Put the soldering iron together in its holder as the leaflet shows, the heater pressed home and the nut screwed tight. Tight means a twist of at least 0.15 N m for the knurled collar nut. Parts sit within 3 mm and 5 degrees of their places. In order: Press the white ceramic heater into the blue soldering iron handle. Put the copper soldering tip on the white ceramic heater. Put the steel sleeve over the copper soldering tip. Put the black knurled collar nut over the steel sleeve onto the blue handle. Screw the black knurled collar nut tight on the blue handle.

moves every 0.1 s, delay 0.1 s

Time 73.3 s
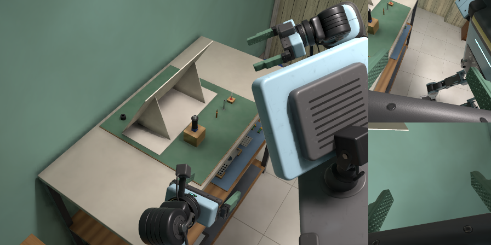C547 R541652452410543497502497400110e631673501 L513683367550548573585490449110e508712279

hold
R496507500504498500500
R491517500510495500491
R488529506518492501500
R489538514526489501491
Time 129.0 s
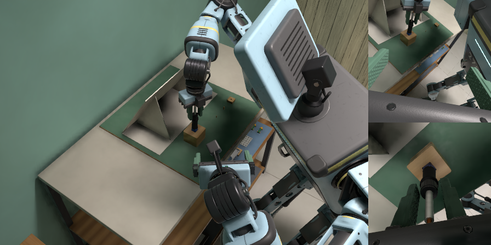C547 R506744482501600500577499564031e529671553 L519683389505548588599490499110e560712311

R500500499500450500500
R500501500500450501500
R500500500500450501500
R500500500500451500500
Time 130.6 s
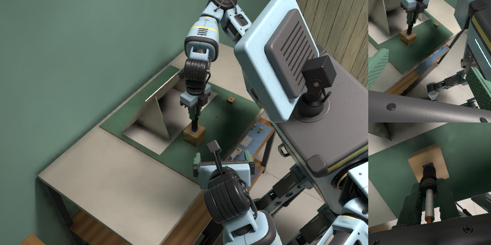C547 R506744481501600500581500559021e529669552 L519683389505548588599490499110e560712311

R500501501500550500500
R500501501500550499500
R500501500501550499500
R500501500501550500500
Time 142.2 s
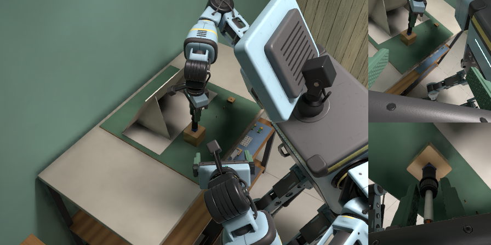C547 R506744482501600500452500588031e527676554 L519683389505548588599490499110e560712311

hold
hold
R500500500500516500479
R500500500500532500500
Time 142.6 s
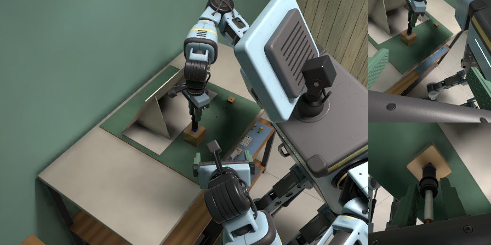C547 R506744482501600500453500588031e527676554 L519683389505548588599490499110e560712311

R500500500500542500500
R500500500500547500500
R500500500500549500500
R500500500500550500500
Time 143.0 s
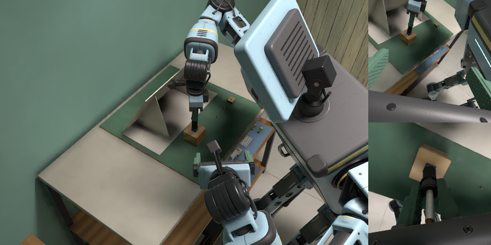C547 R506744481501600500517500599021e528673553 L519683389505548588599490499110e560712311

R500500500500550500500
R500500500500550500500e501495498
R500500500500550500500
R500500500500550500500
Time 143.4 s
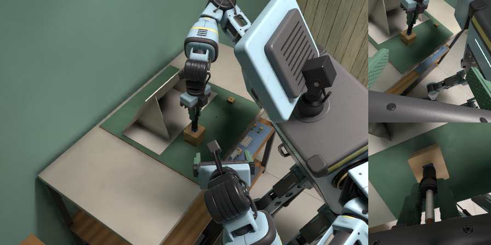C547 R506744481501600500581499559021e528670553 L519683389505548588599490499110e560712311

R500500500500550500500
R500500501500550500500
R500500501500550500500
R500500500501550500500
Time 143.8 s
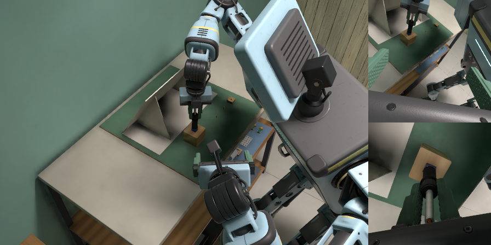C547 R506744481501600500599499486021e530666551 L519683389505548588599490499110e560712311

R500500500501550499500
R500500500500550499500
R500500500500550500500
R500500500501549500500
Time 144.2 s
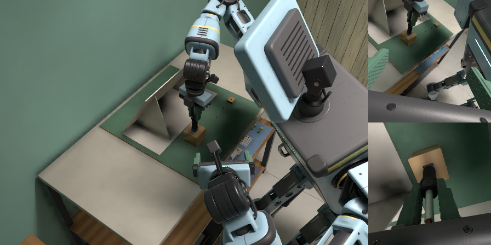C547 R506744481501600500562499421021e532659548 L519683389505548588599490499110e560712311

R500500500500544500500
R500500500500533500504
R500500500500506500500
R500500500500477500514
